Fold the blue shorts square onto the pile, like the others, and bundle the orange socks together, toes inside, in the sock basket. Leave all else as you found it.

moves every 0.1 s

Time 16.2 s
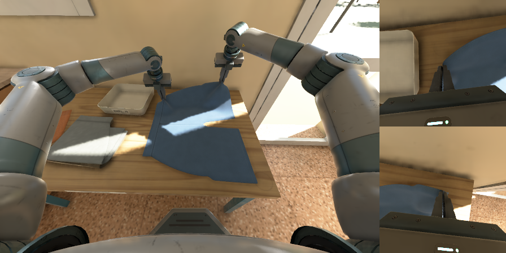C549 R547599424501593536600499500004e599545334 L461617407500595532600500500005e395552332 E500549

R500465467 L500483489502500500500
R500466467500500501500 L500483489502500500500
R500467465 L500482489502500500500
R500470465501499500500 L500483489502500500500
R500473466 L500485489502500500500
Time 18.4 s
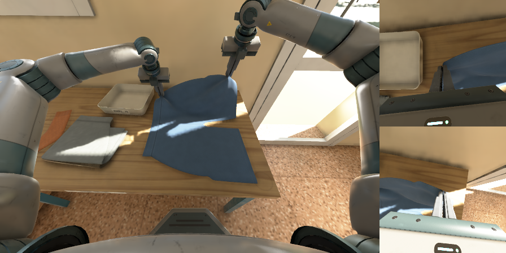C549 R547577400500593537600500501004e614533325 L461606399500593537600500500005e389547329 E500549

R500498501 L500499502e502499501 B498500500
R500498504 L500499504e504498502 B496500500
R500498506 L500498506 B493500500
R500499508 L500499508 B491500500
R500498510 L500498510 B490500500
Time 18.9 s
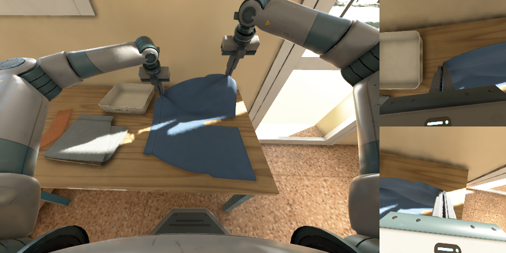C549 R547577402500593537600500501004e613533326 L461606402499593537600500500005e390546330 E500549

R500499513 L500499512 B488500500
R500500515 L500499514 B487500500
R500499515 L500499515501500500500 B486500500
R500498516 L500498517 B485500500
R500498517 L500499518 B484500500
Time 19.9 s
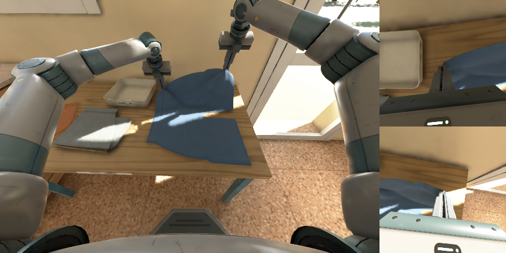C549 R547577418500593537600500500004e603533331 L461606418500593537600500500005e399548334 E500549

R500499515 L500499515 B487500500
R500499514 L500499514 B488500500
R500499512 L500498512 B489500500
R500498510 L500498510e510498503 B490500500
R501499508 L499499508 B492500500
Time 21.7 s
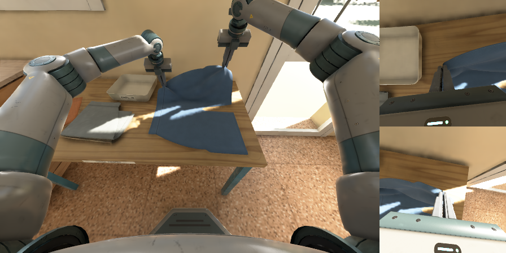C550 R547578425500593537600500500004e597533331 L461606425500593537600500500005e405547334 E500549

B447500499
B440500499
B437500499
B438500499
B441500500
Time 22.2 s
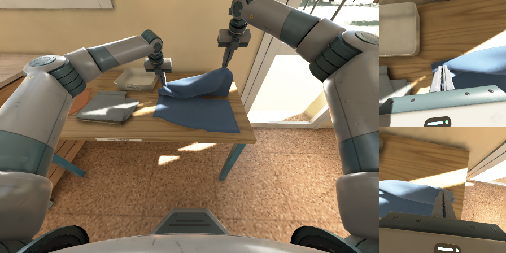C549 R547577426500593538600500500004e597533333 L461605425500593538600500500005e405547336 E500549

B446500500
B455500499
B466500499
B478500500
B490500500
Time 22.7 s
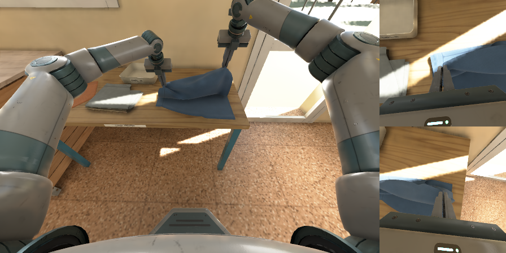C549 R547577426500593538600500500004e596533334 L461606426500593538600500500005e405547337 E500549

hold
hold
hold
hold
hold
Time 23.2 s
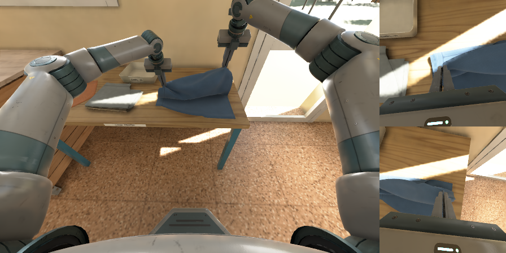C549 R547578426500593538600500500004e597533333 L461606425500593538600500500005e405547336 E500549

hold
hold
hold
hold
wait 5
R500499498
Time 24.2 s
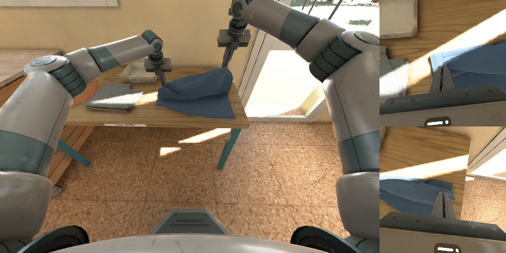C549 R547578426500593538600500500004e597533333 L461606425500593538600500500005e405547336 E500549

R500502493502500500500 L500499497502500500500
R500505487504500500500 L500499496504500500500
R501509480506500500500 L499500494505500500500
R500511476507499500500 L499500493506500500500
R500514472509499500500 L499501492508500500500
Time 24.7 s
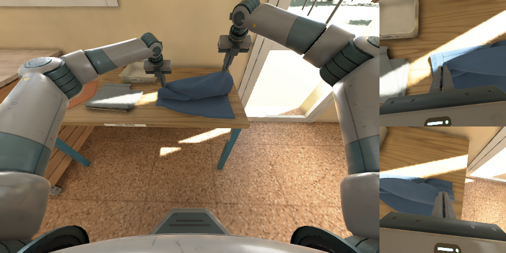C549 R548581420501590544600499500004e605536330 L461606424500590543600500501005e401548334 E500549

R500517469510499501500 L500503491509500500500
R500520468510500501500 L499504491509500500500
R500521469510500501500 L500505490509500500500
R500522470510500500500 L499506490510500500500
R500524471509499500500 L500507490510500500500
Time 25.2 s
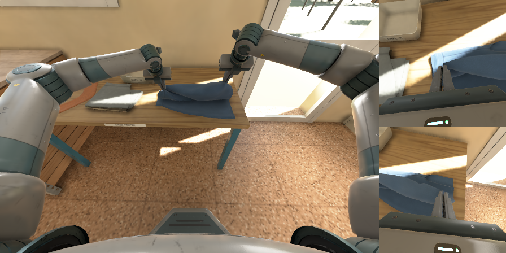C549 R548590407500581558600500500004e620543323 L461608420499583555600500501005e393551331 E500549

R500525472508499500500 L499507490510500500500
R500526473508500500500 L500508489510500500500
R500527473508500500500 L500510489510500500500
R500529474507500500500 L500511489510500500500e490512494
R501530475507500500500 L500513490510500500500
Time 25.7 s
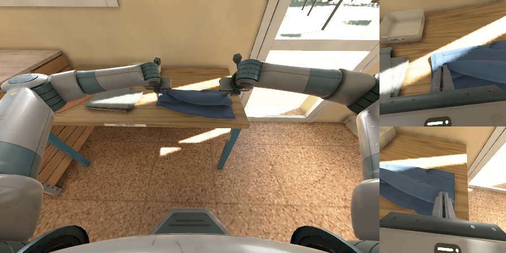C549 R548602395500573568600500501004e627552318 L461613416499574568600500501005e388557328 E500549

R500530477507500500500 L500514490510500500500
R500528479507500500500 L500515490509500500500
R500526482506500500500 L500514491508500500500
R500522485505500500500 L499511493507500500500
R500518489504500500500 L500509494505500500500
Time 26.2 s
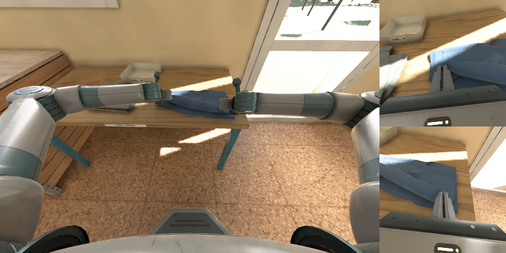C549 R548616387499566575600500501004e630563315 L461620412500564577600500501005e384565326 E500549

R500511493 L500506496503500500500
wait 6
L499498499
hold
hold
L499499500
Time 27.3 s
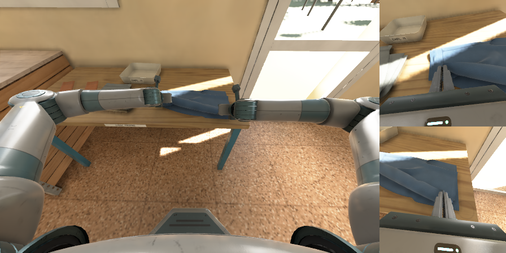C549 R548619385499564576600500501004e630566314 L461622411500562579600500500005e384567325 E500549

hold
hold
R500492504 L500495502
R500485510501500500500 L499491505501499500500
R500477516 L500487509
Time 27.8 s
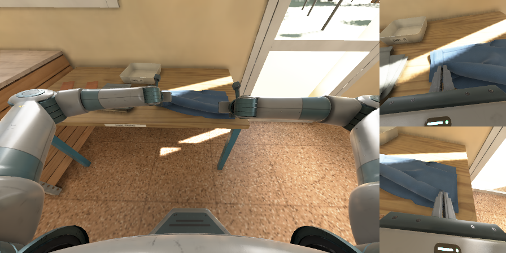C549 R548616387499564577600500501004e630564314 L461620413499562579600500501005e384566325 E500549

R499472520 L499485511501500500500e504490504
R499468525501500500500 L500482513501500500500
R499464529 L499480515502500500500
R499463532502500500500 L499479517
R499463533 L499480519
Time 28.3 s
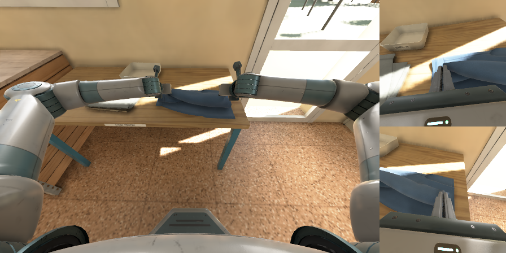C549 R548601400499563578600500501004e628556317 L460612420499560580600500501005e386561327 E500549

R499464535502500500500 L499481520502500500500
R500465536 L499481520
R500468538502500500500 L500483520
R499469538 L500483521502500500500e510491506
R499471539502500500500e483485511 L499485522
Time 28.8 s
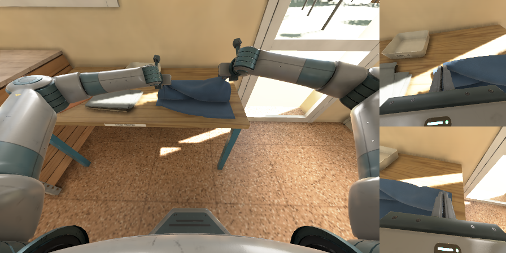C549 R547588416499562578600500501004e622549321 L460605429499559581600500501004e389557329 E500549

R499472540 L499485522
R499473542502500500500 L499485523501500500500
R499474543 L499485523502500500500
R500476543502501500500 L499487523
R499478542502501500500 L499488523502500500500
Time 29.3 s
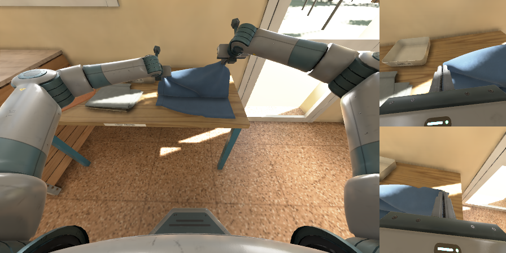C549 R547575437499561579600500501004e613542327 L460598440499557582600500501004e394554331 E500549

R499480539503500500500 L499489521
R500484535 L499490519e514495507
R500487529 L500492516501500500500
R500490524 L500494513
R500493514 L500497507501500500500
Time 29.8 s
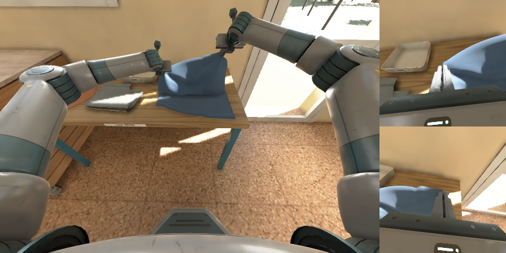C549 R547570451499559581600500501004e603540332 L460596449499556583600500501004e399553333 E500549

R500496506
hold
hold
hold
L499499499
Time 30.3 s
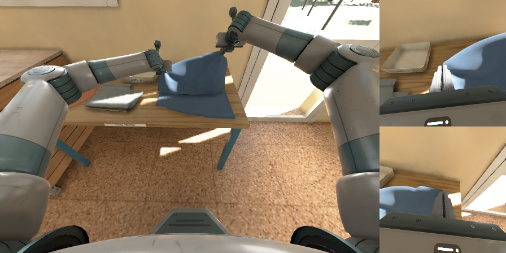C549 R547569452499559581600500501004e601540332 L460595449499556583600500501004e399553334 E500549

hold
hold
hold
hold
hold
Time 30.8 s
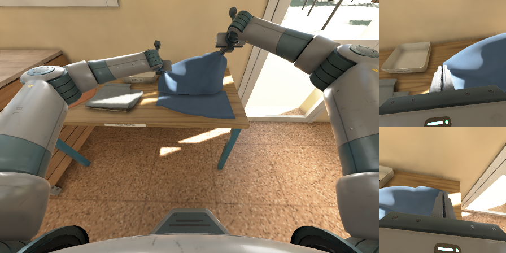C549 R547569452499559581600500501004e601540332 L460595449499556583600500501004e399553333 E500549

hold
hold
hold
hold
hold
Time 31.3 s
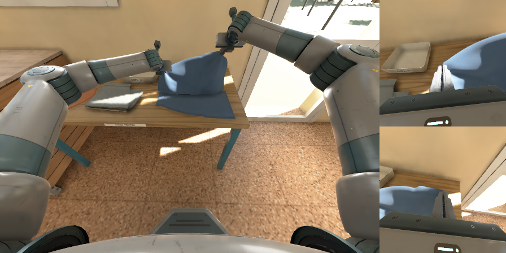C549 R547569452499559581600500501004e601540332 L460595449499556583600500501004e399553333 E500549

hold
hold
R500501492 L500500496
R501503485 L500501492
R501506478 L500502489501500500500
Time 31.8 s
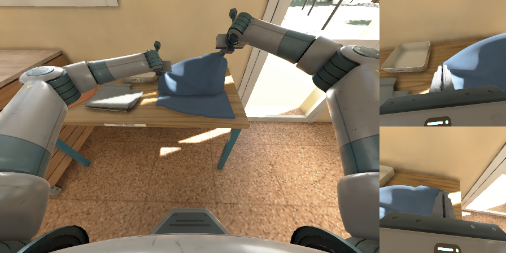C549 R547570449499559581600500501004e603540331 L460596448499556583600500501004e398553333 E500549

R501507474 L501503487
R500510471 L500505485502500500500
R501513468 L500507484
R501516466500500500500 L500508483502500500500
R501517465 L500508482
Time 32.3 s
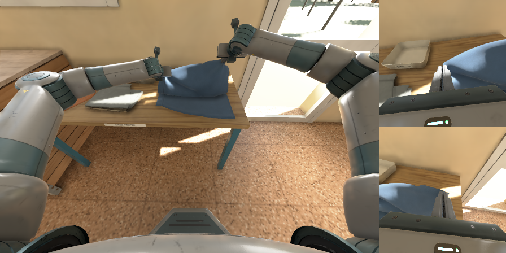C549 R547576436499558581600500501004e612543327 L460599441500554584600500501004e394556331 E500549

R501520465 L499510482502500501500e494507497
R500522466500500500500 L499510484
R501524467 L500512484502500500500
R501526468 L500514485
R501528469500500500500 L499515485501500500500
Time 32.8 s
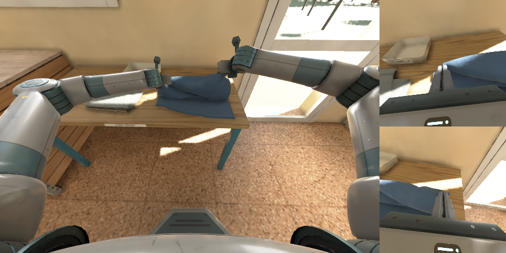C549 R547587421499558581600500501004e620548323 L460605434500552586600500501004e390560329 E500549

R500529471501500500500 L499515486502500500500
R500529472 L500515486
R500530472 L500515486502500500500
R501530473 L500514487
R500531474 L499515487502500500500e497511497
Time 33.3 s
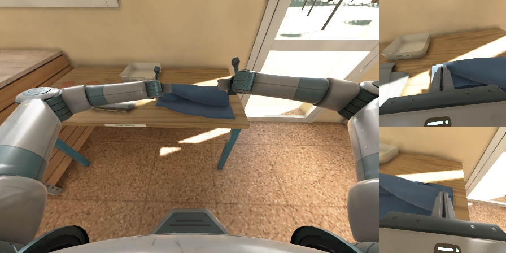C549 R548601409499557582600500501004e625557319 L460612428500550587600500501004e388566327 E500549

R500531476 L499515488e497510497
R500530478 L499514488502500500500e498512497
R500526481 L500513489e500512498
R500524483 L500512491e500511498
R500521486 L500510493501500500500e499508498
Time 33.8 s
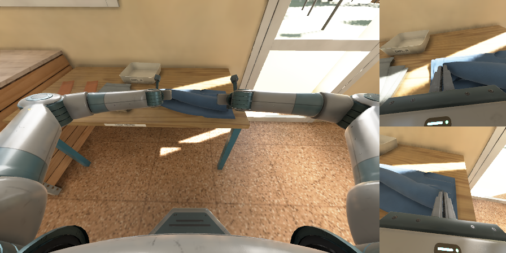C549 R548614400499557582600500501004e628564317 L460618424500548588600500501004e386570326 E500549

R500518488 L499508494
R500510492
L499501498
hold
L500499499
hold
R500497501 L500498500
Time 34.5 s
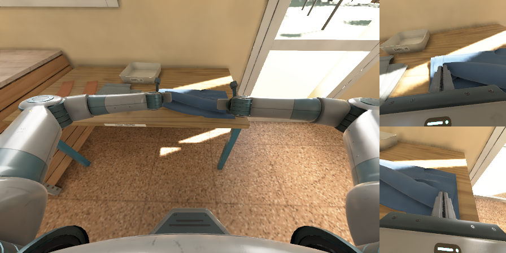C549 R548618398499557582600500501004e628567316 L460620423500548588600500501004e386572325 E500549

R500490505 L500494502501500500500
R500482510 L500490506
R500473516 L500485509
R499467521 L500482512
R499461527501500500500 L500479515
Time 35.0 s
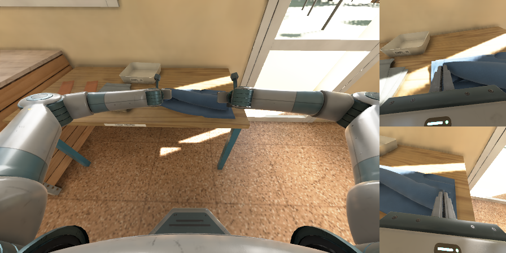C549 R548609404499557582600500501004e627563317 L460616426500547588600500500004e386570326 E500549

R499458532 L499478517e508485507
R499457535 L500476519
R499457537501500500500 L500477520
R499459539 L500478521
R500462540 L499479522
